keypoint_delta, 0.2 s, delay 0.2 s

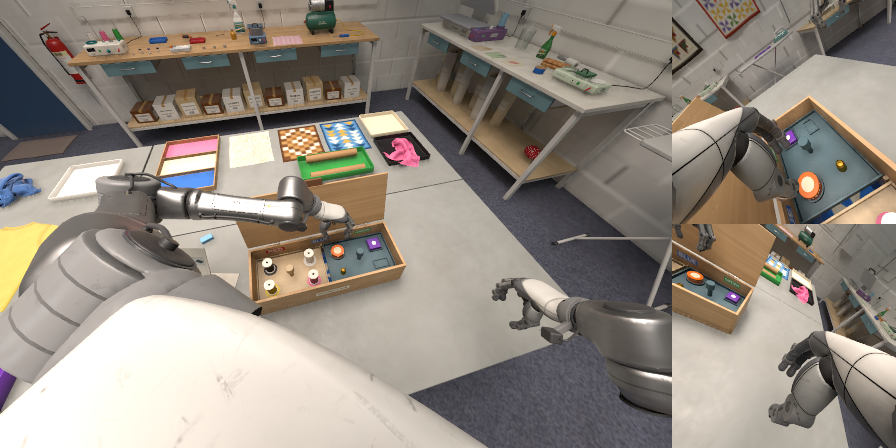R 425 576 167, -1 100 -7, 1 7 100, 51, tips 13 17 134, 25 85 135, 6 85 135, -11 43 71. L 2 629 429, 5 100 -4, -97 4 -22, 47, tips 13 -19 134, 25 -82 135, 7 -82 135, -11 -43 71. Base. Head 30 53. Camera 826, 0 80 60, 100 0 0

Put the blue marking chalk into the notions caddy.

R500500500500500504500500495t500500500i500500500r500500500 L489424492488495515472505500t501493499i500505500m500504499r500500500 B500500500
